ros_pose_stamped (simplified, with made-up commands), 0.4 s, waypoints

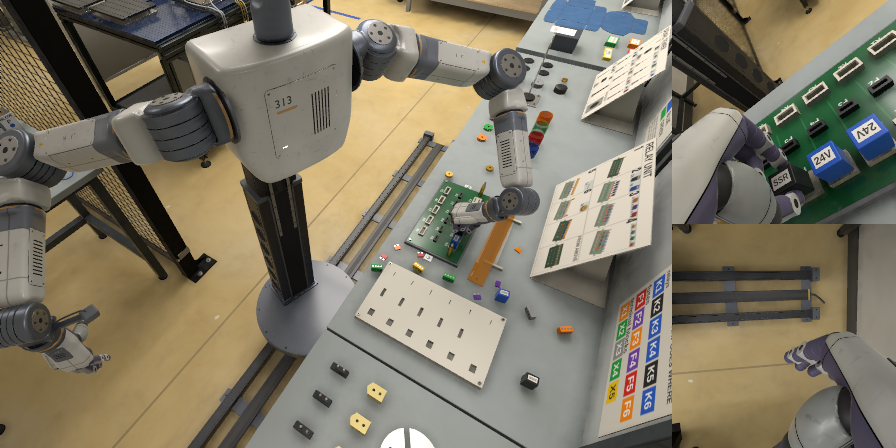R 61 -583 101, -66 24 -71, 67 -24 -70, 96, tips 15 -12 123, 21 106 124, 4 106 125, -13 107 122, -28 104 102. L 358 358 54, 1 1 -100, 94 35 1, 6, tips 15 -31 124, 16 -61 125, 7 -45 63, -10 -42 56, -22 -41 51. Base. Camera 672 -330 910, -51 37 -78, 61 79 -2
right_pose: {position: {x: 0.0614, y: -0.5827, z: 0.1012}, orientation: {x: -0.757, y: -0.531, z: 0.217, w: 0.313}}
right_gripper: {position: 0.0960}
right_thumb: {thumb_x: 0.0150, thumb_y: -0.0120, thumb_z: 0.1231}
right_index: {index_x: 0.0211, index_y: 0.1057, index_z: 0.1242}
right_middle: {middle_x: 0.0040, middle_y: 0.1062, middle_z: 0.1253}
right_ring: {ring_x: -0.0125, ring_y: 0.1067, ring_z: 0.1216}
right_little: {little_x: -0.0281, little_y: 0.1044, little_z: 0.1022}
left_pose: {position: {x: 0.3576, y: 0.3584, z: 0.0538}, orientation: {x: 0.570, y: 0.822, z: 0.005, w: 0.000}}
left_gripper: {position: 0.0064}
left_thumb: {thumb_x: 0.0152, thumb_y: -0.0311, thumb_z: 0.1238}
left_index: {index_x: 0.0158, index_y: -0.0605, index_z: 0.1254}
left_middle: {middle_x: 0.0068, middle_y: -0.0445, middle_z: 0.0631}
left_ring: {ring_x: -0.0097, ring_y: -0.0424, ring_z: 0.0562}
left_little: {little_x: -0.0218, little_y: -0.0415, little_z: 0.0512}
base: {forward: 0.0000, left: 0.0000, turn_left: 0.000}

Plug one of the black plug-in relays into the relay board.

right_pose: {position: {x: 0.0619, y: -0.5824, z: 0.1014}, orientation: {x: -0.757, y: -0.531, z: 0.218, w: 0.313}}
right_thumb: {thumb_x: 0.0149, thumb_y: -0.0119, thumb_z: 0.1231}
left_pose: {position: {x: 0.3575, y: 0.3590, z: 0.0380}, orientation: {x: 0.570, y: 0.822, z: 0.004, w: 0.000}}
left_gripper: {position: 0.0000}
left_thumb: {thumb_x: 0.0180, thumb_y: -0.0578, thumb_z: 0.1133}
left_index: {index_x: 0.0207, index_y: -0.0344, index_z: 0.1139}
left_middle: {middle_x: 0.0068, middle_y: -0.0440, middle_z: 0.0637}
left_ring: {ring_x: -0.0107, ring_y: -0.0433, ring_z: 0.0562}
left_little: {little_x: -0.0213, little_y: -0.0411, little_z: 0.0516}
